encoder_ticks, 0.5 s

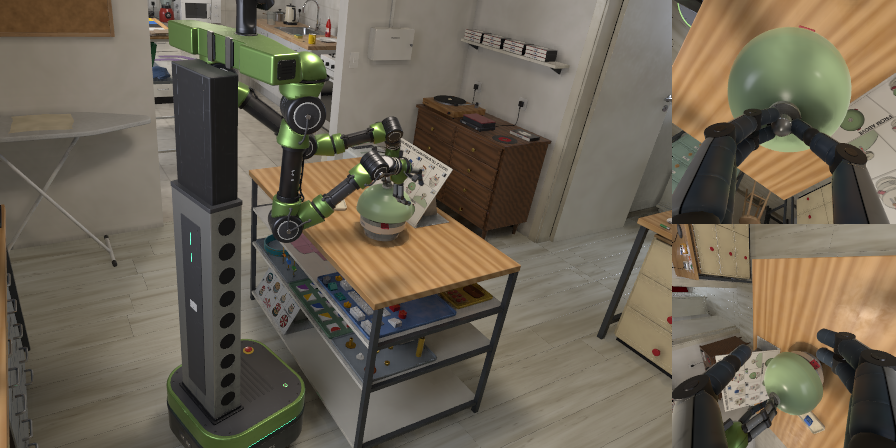R joints 27 -11 142 25 -55 155, 499 -360 328, 61 -12 -78, -79 0 -62, 72, tips 0 -45 146, 12 44 147, -12 44 147. L joints -34 46 62 -29 -87 -125, 657 -112 243, -7 -4 -100, 90 42 -8, 13, tips 0 15 145, 12 -13 146, -12 -16 146. Torso joints 718. Base. Camera -928 -1407 1093, 63 62 -47, 73 -68 9
2350,1921,3661,2337,1417,3810,72,0,-45,146,12,44,147,-12,44,147,1664,2571,2748,1713,1053,628,13,0,15,145,12,-13,146,-12,-16,146,718,0,0,2048

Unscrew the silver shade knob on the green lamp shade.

2350,1923,3659,2337,1416,3810,72,0,-46,146,12,44,147,-12,44,147,1660,2734,2431,1673,793,1282,0,0,-3,136,12,-1,141,-12,-2,140,718,0,0,2048
